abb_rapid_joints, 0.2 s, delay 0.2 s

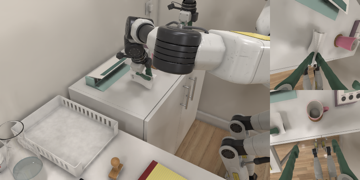R joints 163 -5 -106 91 -70 36 -172, 510 46 983, 0 0 -100, 0 -100 0, 124. L joints 148 53 -117 104 -52 28 -30, 589 259 879, 0 -50 -86, 2 -86 50, 2. Torso joints 291. Camera 170 1058 1469, 42 -68 -60, -85 -52 0
T_ROB_R: MoveAbsJ [162.8,-5.0,-105.8,91.1,-69.7,35.9,-172.5], vmax, fine, tool0;
T_ROB_R: g_MoveTo 124.0;
T_ROB_L: MoveAbsJ [148.0,52.6,-117.1,104.0,-51.6,28.4,-30.3], vmax, fine, tool0;
T_ROB_L: g_MoveTo 2.1;
Set_torso [290.6];

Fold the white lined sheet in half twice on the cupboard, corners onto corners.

T_ROB_R: MoveAbsJ [162.8,-5.0,-105.9,91.0,-69.7,36.0,-172.6], vmax, fine, tool0;
T_ROB_L: MoveAbsJ [140.0,61.6,-114.0,101.3,-40.4,38.2,-35.7], vmax, fine, tool0;
T_ROB_L: g_MoveTo 0.0;
